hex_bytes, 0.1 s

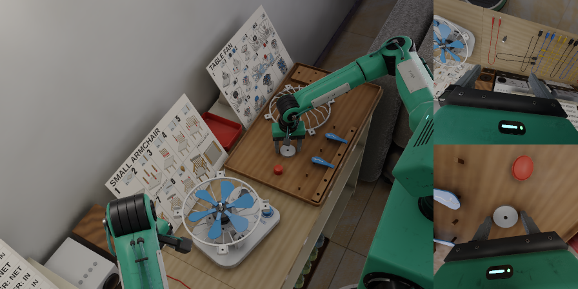R 124 1297 1046, 0 100 0, -100 0 -1, 67. L -223 893 421, 0 100 0, -48 0 -88, 110. Base. Camera 1322, -8 76 64, 99 10 0

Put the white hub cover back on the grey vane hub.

80180181D800800800650800800800800800800000800800800
